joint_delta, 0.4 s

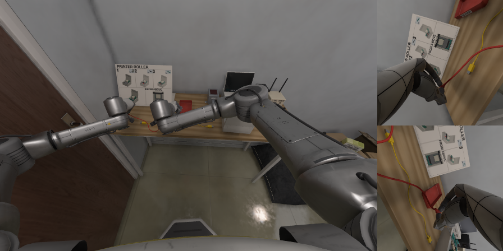R joints 78 18 -93 90 33 -95 75, 680 16 991, 14 -54 -83, 98 19 4, 0, tips 18 41 122, 19 61 124, 7 49 67, -11 47 61. L joints 47 57 -65 100 17 -63 39, 736 346 979, 23 50 -83, -93 35 -5, 0, tips 18 -40 122, 20 -60 124, 7 -49 68, -11 -46 61. Torso joints 824. Base. Head -3 48. Camera 136 -1 1521, 66 -4 -75, -5 -100 0

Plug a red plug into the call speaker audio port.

R516578499613469559435500t501513495i502488494m500500500r500500500 L527533488580538523448500t501488495i501511494m500500500r500500501 T499 B500500500
